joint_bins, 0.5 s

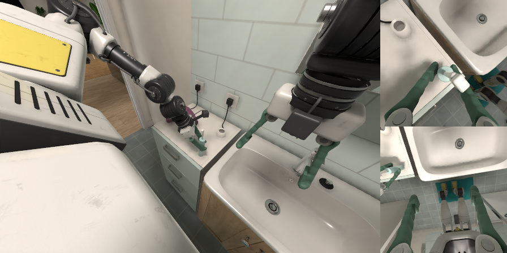R joints 156 -2 -90 97 -84 35 -168, 432 41 324, 0 0 -100, 0 -100 0, 124. L joints -23 124 27 130 -24 -10 100, 509 287 87, 34 -37 -87, -74 -67 0, 27. Torso joints 405. Camera 191 58 579, 51 51 -69, 70 -71 0

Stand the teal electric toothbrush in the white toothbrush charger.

128 128 128 128 128 128 128 255 142 132 132 121 119 146 137 1 128
